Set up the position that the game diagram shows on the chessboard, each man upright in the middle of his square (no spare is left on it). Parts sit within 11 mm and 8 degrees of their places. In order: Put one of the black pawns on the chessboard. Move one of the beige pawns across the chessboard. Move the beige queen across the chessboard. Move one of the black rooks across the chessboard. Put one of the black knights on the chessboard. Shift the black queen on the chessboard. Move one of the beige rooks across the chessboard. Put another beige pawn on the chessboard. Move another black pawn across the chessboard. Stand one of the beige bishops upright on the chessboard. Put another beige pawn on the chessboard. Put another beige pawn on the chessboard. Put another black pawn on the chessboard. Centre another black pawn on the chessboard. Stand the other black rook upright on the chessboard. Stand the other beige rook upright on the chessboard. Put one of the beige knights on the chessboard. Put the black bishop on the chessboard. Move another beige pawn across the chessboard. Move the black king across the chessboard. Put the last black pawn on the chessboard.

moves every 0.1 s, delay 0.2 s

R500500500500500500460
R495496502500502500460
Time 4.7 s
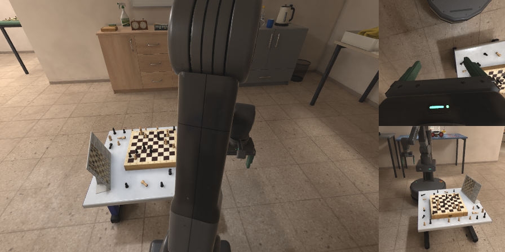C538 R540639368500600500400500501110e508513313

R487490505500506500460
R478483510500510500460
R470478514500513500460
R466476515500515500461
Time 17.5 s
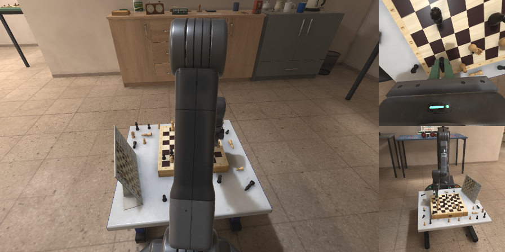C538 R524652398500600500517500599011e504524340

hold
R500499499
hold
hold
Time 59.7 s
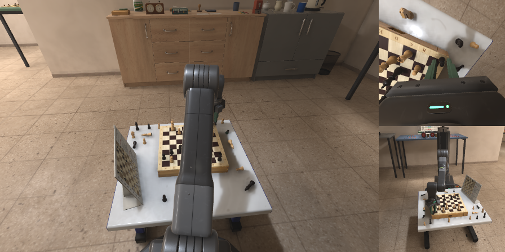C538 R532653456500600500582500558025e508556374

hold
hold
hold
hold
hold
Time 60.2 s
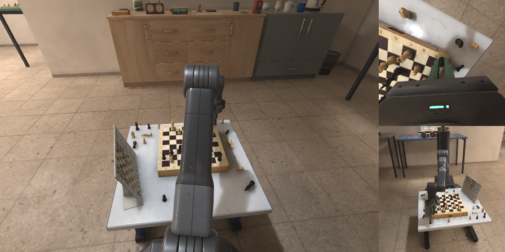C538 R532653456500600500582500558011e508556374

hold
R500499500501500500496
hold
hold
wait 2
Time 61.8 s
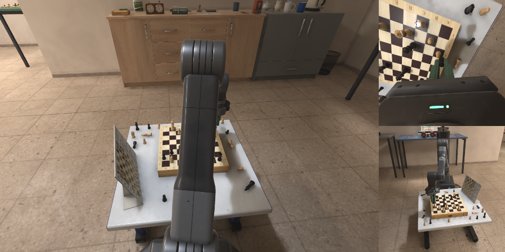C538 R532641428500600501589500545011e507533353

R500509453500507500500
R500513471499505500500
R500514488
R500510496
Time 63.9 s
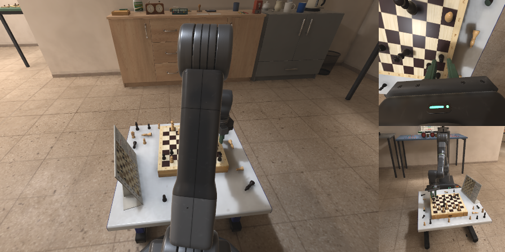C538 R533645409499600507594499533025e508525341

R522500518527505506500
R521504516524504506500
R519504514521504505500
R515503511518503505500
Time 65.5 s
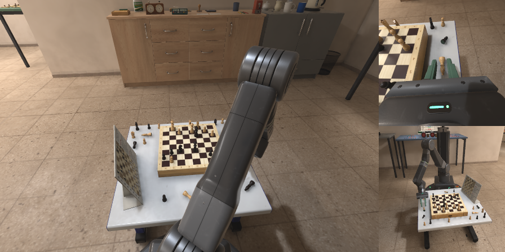C538 R554659426486559580599500517025e541538346

hold
R499506500
R499512499
R499512499
R499507499
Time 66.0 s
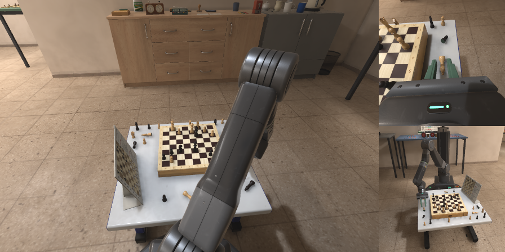C538 R554662426486559580599500517025e543540348

R499505499
R500503500
R500501500
hold
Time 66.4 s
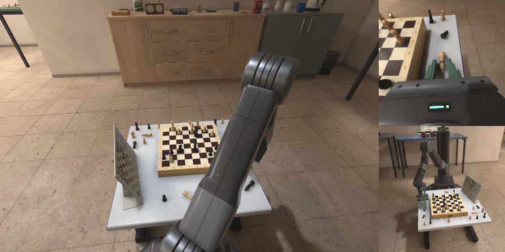C538 R554665426486559580599500517025e544542350

R499499499501500500483
hold
hold
hold
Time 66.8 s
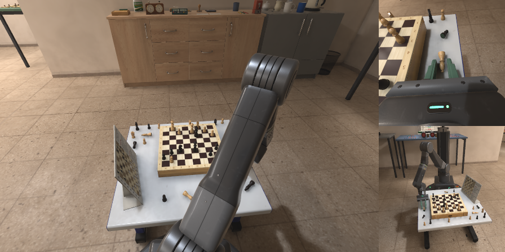C538 R554666426486558580599500517025e545543350

hold
hold
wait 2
R500485500
R500469500
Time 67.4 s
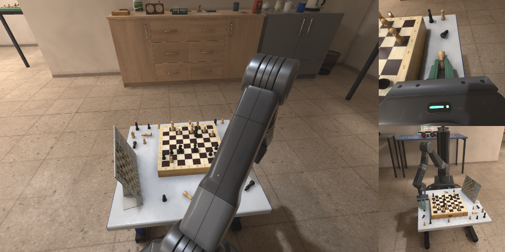C538 R554666426486558580599500517013e545543350

R499456499500499499500
R498449499499499499500
R496446500498498499500
R493448501497496497500
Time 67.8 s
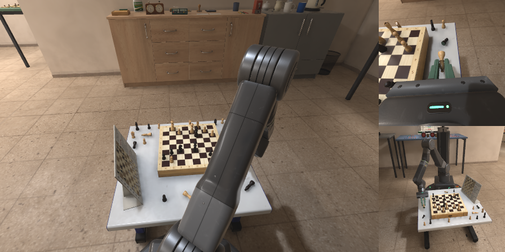C538 R554651425486558580598500518013e536531340

R486455501495491494500
R479464501493486492500
R474479501491483489500
R471493501490480487500
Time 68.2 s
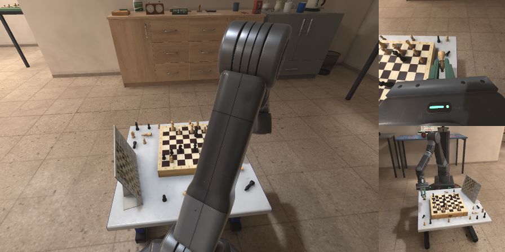C538 R549630426481564574596495528013e523522330

R470500502490478486500
R469502501490478485500
R469502501490478484500
R469502501490477483500
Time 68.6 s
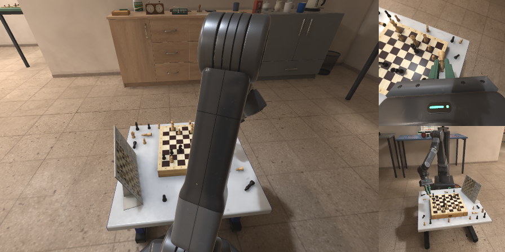C538 R537627427475579557580484558013e515521331

R469502502491477482500
R469502502492477482500
R469502502493477481500
R469501503494477480500
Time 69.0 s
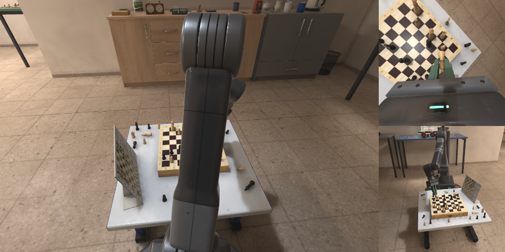C538 R523628427482591536550477584013e506521335

R469500503495477480500
R470500504496477480500
R470500505497476479500
R470500505498476479500
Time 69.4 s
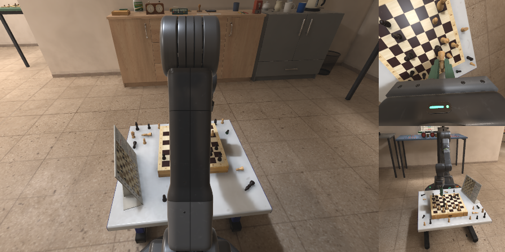C538 R510629429500597524509476597013e496523338

R470499505499477479500
R470499506501477479500
R470499507502477480500
R471499508503478481500
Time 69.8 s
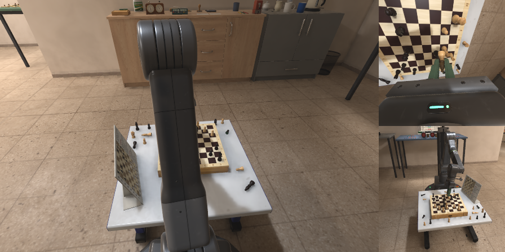C538 R496629432523594526467483593013e485525339

R471501508504478481500
R472505508505478482500
R477517506505482486500
R484528504504488490500
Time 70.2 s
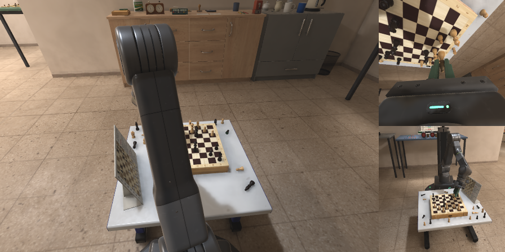C538 R483629435539583540434494575013e477527340

R492528502502494495500
R497520500
R500510499
R501503499
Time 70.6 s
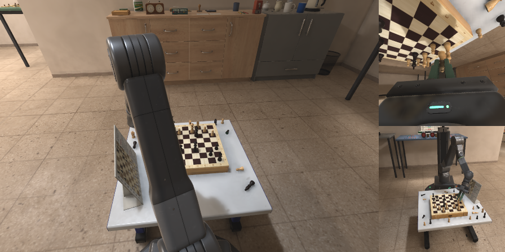C538 R477640437542576550423500564013e472532346

hold
hold
R501508500500499500500
R501516500
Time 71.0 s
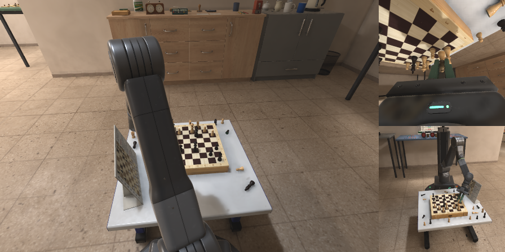C538 R477642437542576550423500564013e472533347

R501516499
R501510499501500500515
R501505500
hold
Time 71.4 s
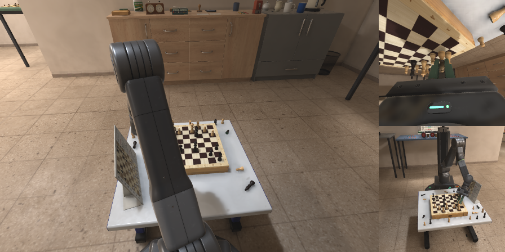C538 R478648437542576550423500563013e472536350

R500499499
hold
hold
hold
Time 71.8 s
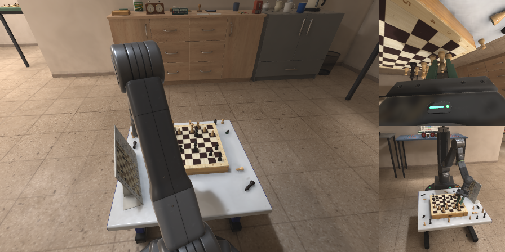C538 R478649437542575551423500563028e471536351

hold
R500488500
R500476501499500501500
R496470505497500503500
R492472511494500505500
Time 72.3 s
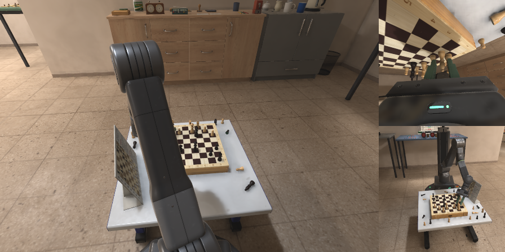C538 R478645437542575551423500563028e472533348

R487482516490500508500
R483494520487501510500
R480501524485501512500
R478504525484500513500
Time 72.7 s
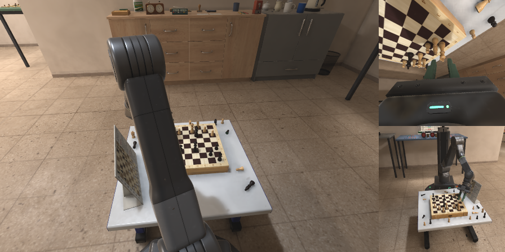C538 R473636443534585541423500564028e472534348

R477506526484499514500
R477507526484500514500
R479512525484500513500
R481520522486500512500
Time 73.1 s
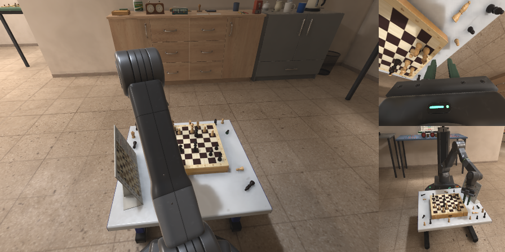C538 R463638454516597519423500564028e470547362

R487529515491500508500
R494534508496500505500
R498528503
R500518501500500501500
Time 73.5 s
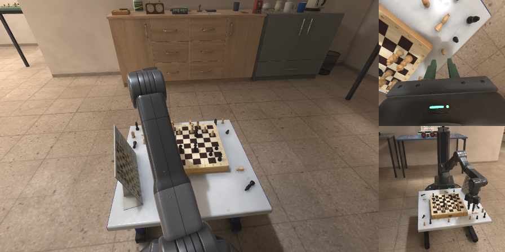C538 R456649462502600501423501563028e469564374

R500508500500500500500
hold
hold
hold
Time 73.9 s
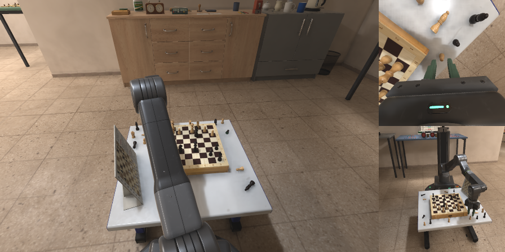C538 R456656463500600500423500564028e469567376

R501509499
R501519499
R501519500
R501512500
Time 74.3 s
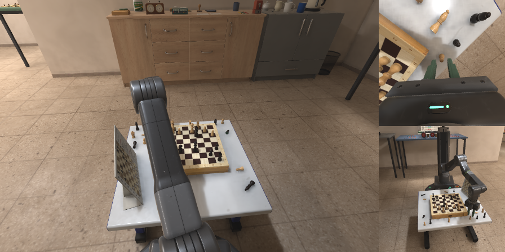C538 R456661463500600500423500564028e468569377

R501505499
R500501499
hold
R500499500500500500480
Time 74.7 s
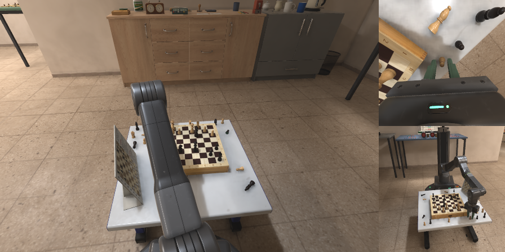C538 R456664463500600500423500564028e468570378

hold
hold
hold
hold
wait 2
